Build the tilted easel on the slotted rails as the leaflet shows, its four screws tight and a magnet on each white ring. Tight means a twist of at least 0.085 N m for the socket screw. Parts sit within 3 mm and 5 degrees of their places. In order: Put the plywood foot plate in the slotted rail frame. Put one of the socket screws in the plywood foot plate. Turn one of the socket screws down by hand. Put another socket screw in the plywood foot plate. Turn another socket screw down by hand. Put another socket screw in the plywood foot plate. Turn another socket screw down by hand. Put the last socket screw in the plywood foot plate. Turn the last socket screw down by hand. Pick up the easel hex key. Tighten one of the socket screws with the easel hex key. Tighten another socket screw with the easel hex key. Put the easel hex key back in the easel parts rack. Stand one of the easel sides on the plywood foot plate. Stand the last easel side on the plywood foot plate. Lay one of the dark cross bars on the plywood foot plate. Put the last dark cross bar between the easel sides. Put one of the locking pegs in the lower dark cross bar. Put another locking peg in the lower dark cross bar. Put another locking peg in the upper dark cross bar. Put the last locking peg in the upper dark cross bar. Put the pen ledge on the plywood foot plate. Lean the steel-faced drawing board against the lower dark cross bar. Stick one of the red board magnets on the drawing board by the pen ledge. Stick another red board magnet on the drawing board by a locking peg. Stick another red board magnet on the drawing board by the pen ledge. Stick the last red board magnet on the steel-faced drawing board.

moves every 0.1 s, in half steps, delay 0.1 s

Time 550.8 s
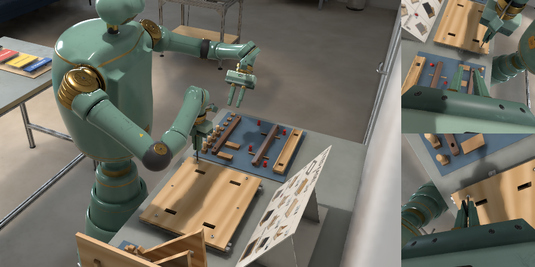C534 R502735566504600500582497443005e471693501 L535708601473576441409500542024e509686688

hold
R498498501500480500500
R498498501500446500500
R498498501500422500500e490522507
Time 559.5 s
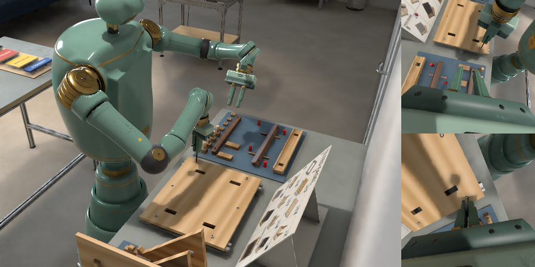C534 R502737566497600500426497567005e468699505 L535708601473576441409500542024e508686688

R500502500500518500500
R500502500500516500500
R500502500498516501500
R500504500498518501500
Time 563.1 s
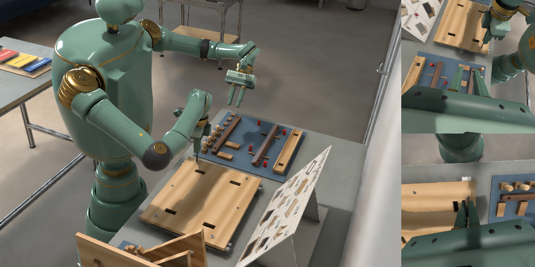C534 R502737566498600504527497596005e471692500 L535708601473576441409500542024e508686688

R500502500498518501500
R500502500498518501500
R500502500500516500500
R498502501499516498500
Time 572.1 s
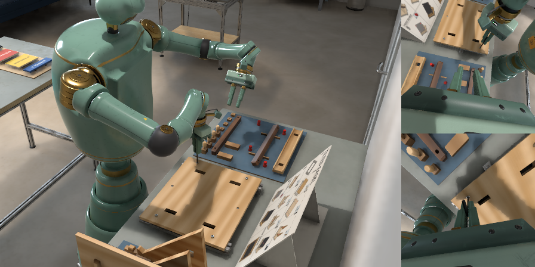C534 R502738566503600500560498420005e476676498 L535707601473576441409500542024e508686688

R497508500498536501500
R497506500498534501500
R496506498500536500500
R498508497501536502500
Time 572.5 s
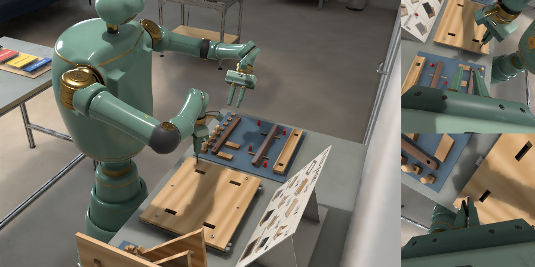C534 R502738566504600498538497407005e477674499 L535708601473576441409500542024e508686688

R499508498500536503500
R497508500498536501500
R497508500498534501500
R498506497501534502500
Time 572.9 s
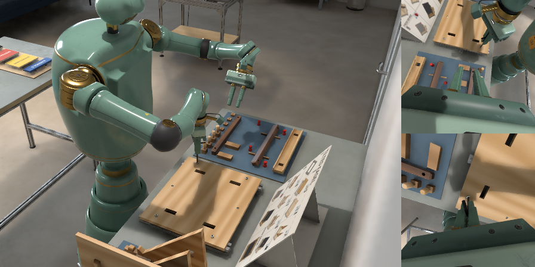C534 R502738566503600498513497401005e478672499 L535707601473576441409500542024e508686688

R498508497501534502500
R497508500498536501500
R497508500498536501500
R499506498500534503500
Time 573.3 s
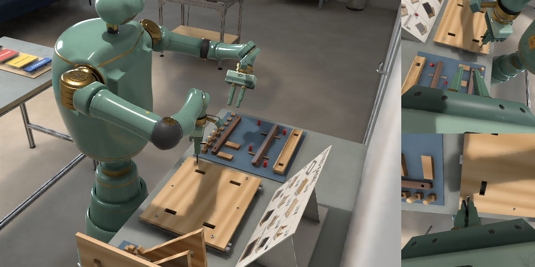C534 R502738566503600497487498401005e479671500 L535707601473576441409500542024e508686688

R498508497501534502500
R496508498500536500500
R496506498500536500500
R499508498500536503500
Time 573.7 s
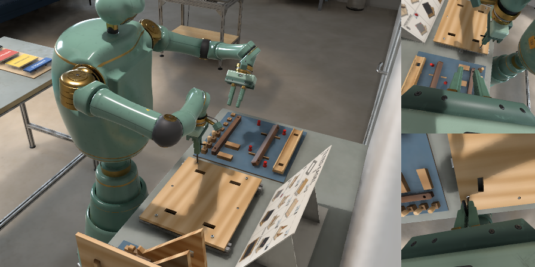C534 R502738566502600497463498407005e479669500 L535707601473576441409500542024e508686688

R499508498500536503500
R497508500498536501500
R497502500500524500500
R497496500500508500500
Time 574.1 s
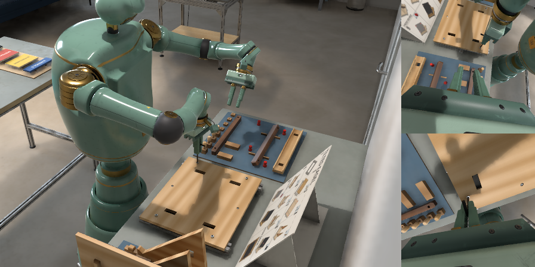C534 R502738566501600497441498420005e480667501 L535707601473576441409500542024e508686688

R499496498501496502500
R498498501498492501500
R498498501498492501500
R499496498
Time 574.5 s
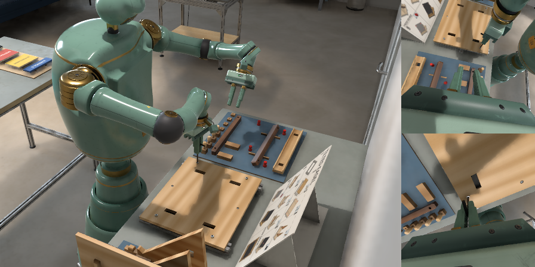C534 R502738566500600497440498420005e480666501 L535707601473576441409500542024e508686688

R499492498
R497492500
R498494501
hold
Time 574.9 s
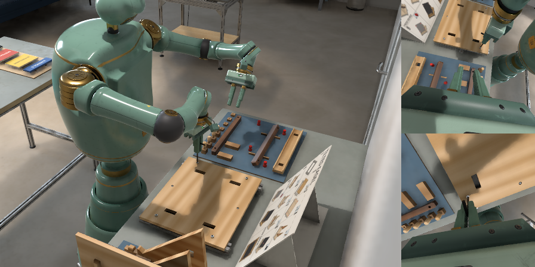C534 R502737566500600497442497419005e480666501 L535707601473576441409500542024e508686688

hold
hold
hold
R497500500502500499500
hold
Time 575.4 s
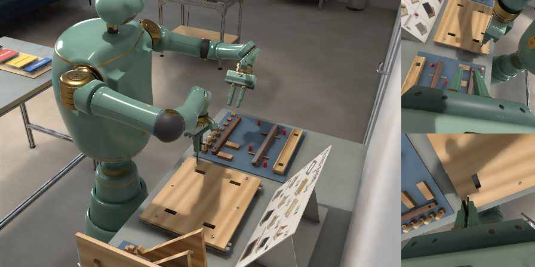C534 R502736566500600497442497419005e480665501 L535707601473576441409500542024e508686688

R498498497504500499500
R498498497504494499500
R497500500502462499500
R501500502500428500500
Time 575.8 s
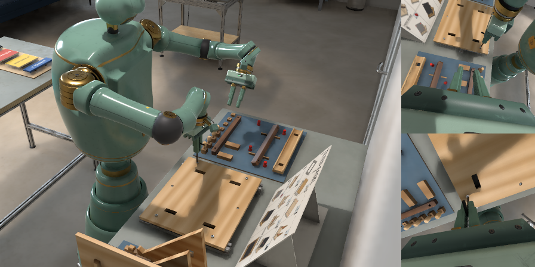C534 R502736566501600499446500416005e479666499 L535707601473576441409500542024e508686688

R501500502500412500500
R500500500500408500500
R500498500500408500500e492526496
R497498500499408498500
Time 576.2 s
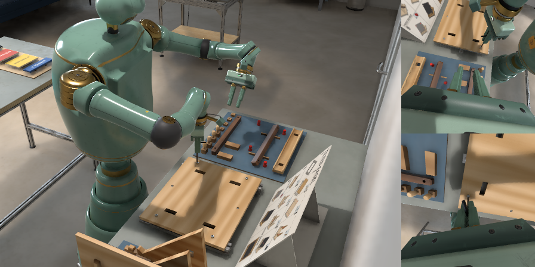C534 R502736566501600500508500400005e478669498 L535707601473576441409500542024e508686688

R498500501499410498500
R500500500500408500500
R500500500500408500500
R498500501500408500500
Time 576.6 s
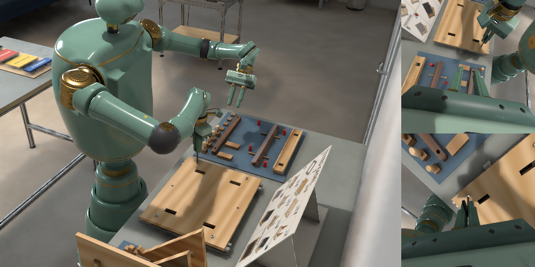C534 R502736566501600501569500427005e477674498 L535708601473576441409500542024e508686688

R498498501500408500500e493524500
R497498500500408500500
R497500500499408498500
R498500501499408498500
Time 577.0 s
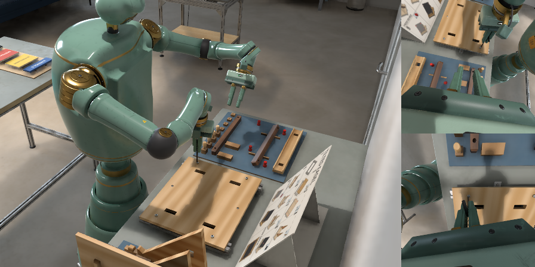C534 R502736566500600502599500487005e475679498 L535708601473576441409500542024e508686688

R500500500500408500500
R500498500500408500500e492522503
R499498498500408500500
R497500500499408498500
